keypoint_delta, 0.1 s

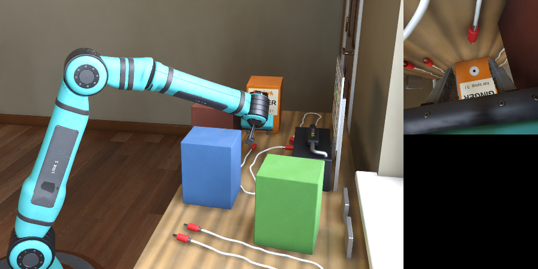R 195 639 1629, 13 64 75, -99 0 17, 60. Base. Camera 717, -1 37 93, 100 2 0

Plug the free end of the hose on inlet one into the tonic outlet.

R498528500505498501495497503 B500500500
